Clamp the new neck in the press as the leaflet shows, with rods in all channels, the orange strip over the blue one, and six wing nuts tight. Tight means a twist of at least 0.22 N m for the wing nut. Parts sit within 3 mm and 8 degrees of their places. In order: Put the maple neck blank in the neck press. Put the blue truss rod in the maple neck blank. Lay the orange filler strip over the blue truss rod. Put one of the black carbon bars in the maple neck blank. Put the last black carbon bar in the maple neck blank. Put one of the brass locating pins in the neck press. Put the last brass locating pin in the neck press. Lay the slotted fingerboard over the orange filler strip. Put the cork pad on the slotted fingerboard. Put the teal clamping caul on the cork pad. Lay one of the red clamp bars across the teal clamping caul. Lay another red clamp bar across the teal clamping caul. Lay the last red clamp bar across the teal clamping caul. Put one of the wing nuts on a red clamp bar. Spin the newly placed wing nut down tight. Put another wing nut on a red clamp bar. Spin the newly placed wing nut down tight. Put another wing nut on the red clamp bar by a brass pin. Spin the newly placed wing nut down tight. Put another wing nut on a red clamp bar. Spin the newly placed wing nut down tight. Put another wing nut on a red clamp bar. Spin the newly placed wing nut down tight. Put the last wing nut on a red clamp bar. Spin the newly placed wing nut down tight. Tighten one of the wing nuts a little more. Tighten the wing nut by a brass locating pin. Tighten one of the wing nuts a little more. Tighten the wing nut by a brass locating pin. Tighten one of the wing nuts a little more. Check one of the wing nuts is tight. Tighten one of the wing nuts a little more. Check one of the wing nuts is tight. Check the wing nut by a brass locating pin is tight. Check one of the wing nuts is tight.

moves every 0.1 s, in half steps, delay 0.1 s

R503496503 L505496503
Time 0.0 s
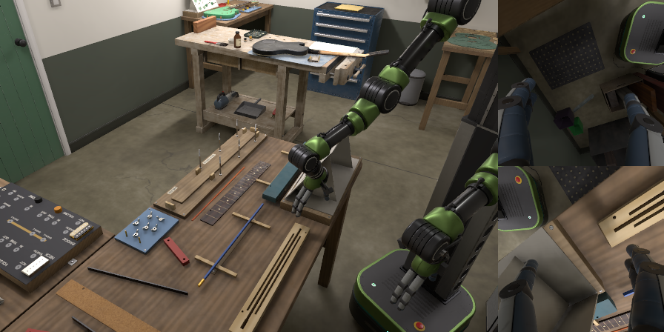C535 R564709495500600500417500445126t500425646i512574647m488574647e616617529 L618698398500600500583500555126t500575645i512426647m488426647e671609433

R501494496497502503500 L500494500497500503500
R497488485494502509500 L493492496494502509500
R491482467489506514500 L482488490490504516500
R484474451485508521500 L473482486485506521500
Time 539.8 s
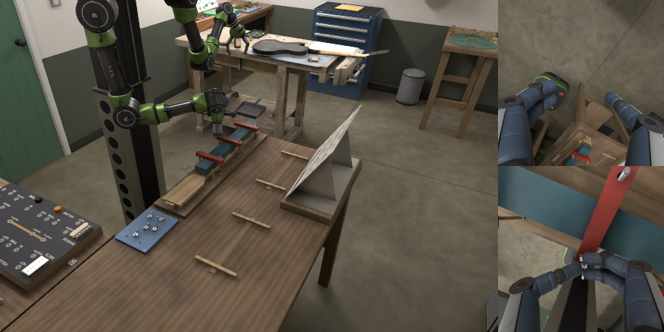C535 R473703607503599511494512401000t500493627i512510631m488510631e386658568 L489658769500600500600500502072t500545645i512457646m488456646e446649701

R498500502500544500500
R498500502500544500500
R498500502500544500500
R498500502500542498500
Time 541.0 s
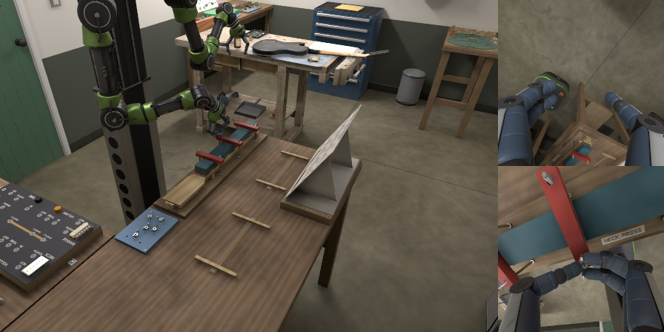C535 R474703607509599506429511431000t500493628i512510631m488510631e374658565 L489658769500600500600500502072t500545645i512457646m488456646e446649701

hold
hold
hold
hold
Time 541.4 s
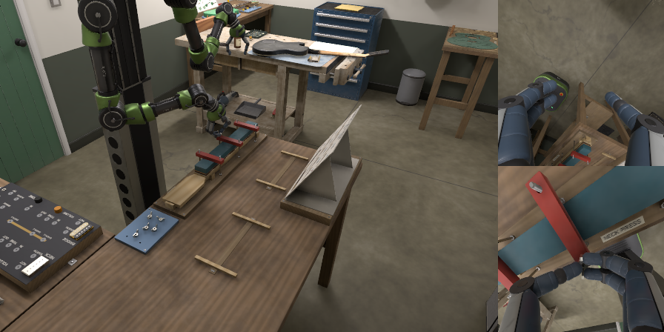C535 R474703607511599505421512440000t500493628i512510631m488510631e373658564 L489658769500600500600500502072t500545645i512457646m488456646e446649701

Rt500504498m500494497
R498498502500500502500t500501499i500498499m500498499
R496492499497492503500t500499500i500501500m500501500
R494486492495482505500t500498500i500502500m500502500
R491480484495472505500t500497500i500504500m500504500
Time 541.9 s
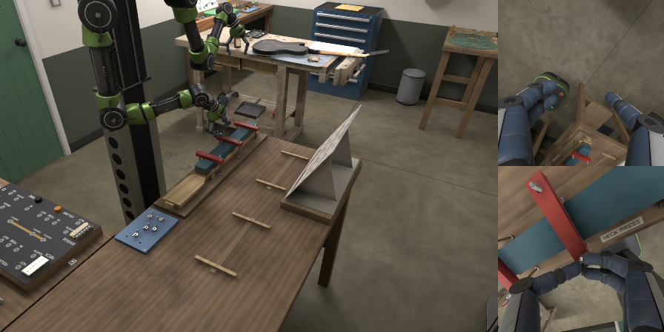C535 R474703607510599505422510439001t500492628i512511631m488510631e373658565 L489658769500600500600500502072t500545645i512457646m488456646e446649701

R489480475494466507500t500495500i500505500m500505500
R489484469494464507500t500486501i500512500m500512500
R489490469494462509500t500478502i500519500m500519500
R488494471494464509500t500473512i500525511m500525511
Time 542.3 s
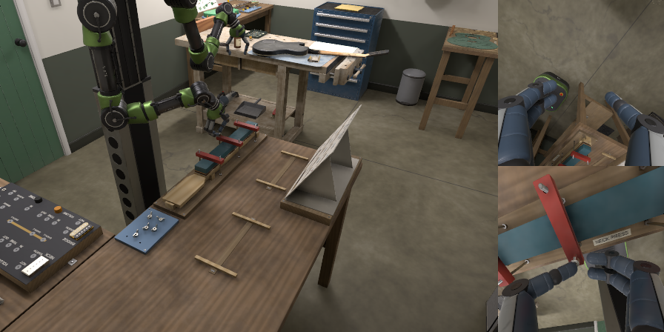C535 R472700603505600503434505425018t500484628i512518631m488518631e375658565 L489658769500600500600500502072t500545645i512457646m488456646e446649701

R491496477494468509500t500473516i500524514m500524514
R493500484496474507500i500516512m500516512
R496500489497480505500t500489507i500509506m500509506
Ri500504503m500505503
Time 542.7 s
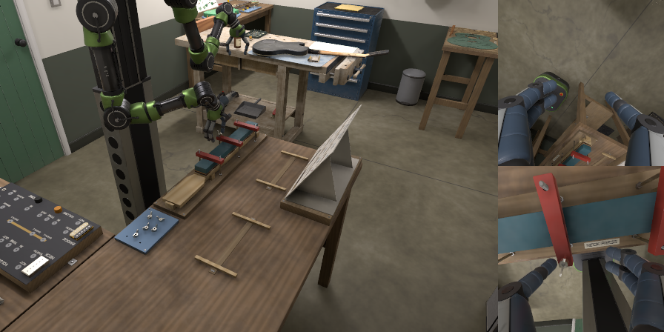C535 R471699600501600500449500414073t500454644i512545645m488544644e378658566 L489658769500600500600500502072t500545645i512457646m488456646e446649701

Rt500498501
hold
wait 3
R497498493
R498498489
